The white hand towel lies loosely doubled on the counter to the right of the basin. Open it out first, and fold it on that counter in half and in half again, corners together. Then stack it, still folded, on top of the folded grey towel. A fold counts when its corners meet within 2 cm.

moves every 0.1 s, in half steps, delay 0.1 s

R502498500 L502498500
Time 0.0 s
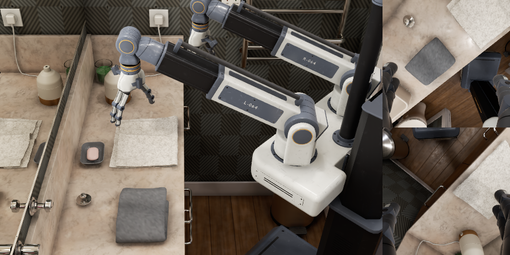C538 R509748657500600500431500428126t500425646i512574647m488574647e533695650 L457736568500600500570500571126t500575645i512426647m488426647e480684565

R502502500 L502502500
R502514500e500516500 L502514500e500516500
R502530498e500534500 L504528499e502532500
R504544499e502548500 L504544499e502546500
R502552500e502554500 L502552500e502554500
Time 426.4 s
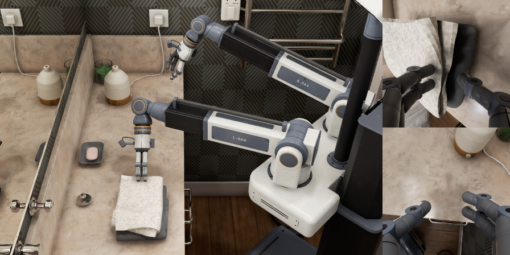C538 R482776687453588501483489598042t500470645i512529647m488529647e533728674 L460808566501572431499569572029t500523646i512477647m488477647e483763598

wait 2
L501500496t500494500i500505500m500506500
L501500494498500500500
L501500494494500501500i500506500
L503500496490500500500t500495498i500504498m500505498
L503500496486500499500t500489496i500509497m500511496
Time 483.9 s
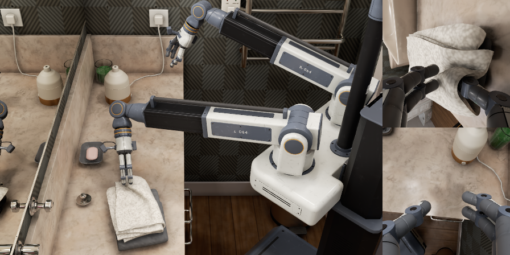C538 R482761686453588501483489598042t500470645i512529647m488529647e533713674 L448802555512564424490577563018t500517645i512482646m488483646e465759593

hold
L510498500500502500500t500504501
L520498502500504500500t500504502
L526498501500506500500t500504502
L528498502
L528498502500504500500
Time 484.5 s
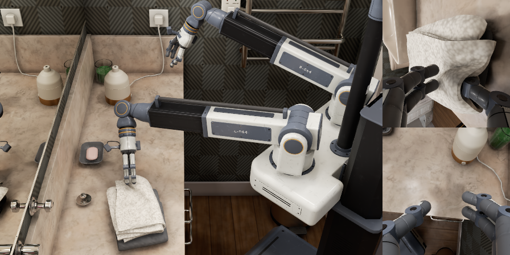C538 R482761686453588501483489598042t500470645i512529647m488529647e533713674 L452802555509564424492577564021t500520646i512482646m488483646e469759593

L526498501500504500500
L524498501500506500500
L524498501t500500499
L516498499500502500500
Lt500499499
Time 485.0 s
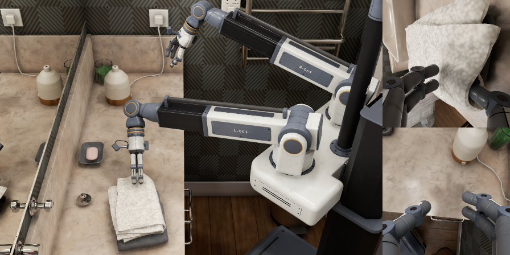C538 R482761686453588501483489598042t500470645i512529647m488529647e533713674 L458802556506564424494577564022t500521646i512482646m488483646e477759594

Lt500499500
Lt500498500
L504496503t500504500i500495500m500494500
L501494515i500494500
L500494529
L496494536t500503500
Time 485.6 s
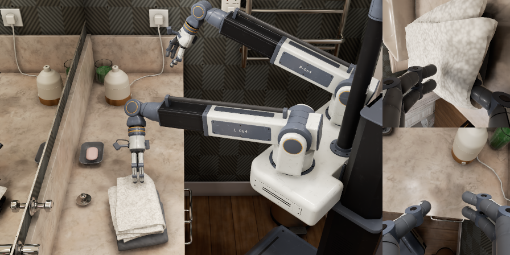C538 R482761686453588501483489598042t500470645i512529647m488529647e533713674 L458801559507564424494577564029t500524646i512477646m488478646e477759596

L494492540
L489492545
L483492550m500499500
L480492547
L482492537
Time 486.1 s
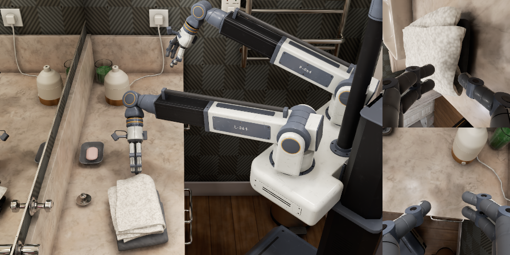C538 R482761686453588501483489598042t500470645i512529647m488529647e533713674 L454800570507564423494577564032t500525646i512476646m488476646e473758606

L491494523
hold
hold
hold
L489506492t500504500i500495500m500496500
L477514483498500500500t500505500m500495500
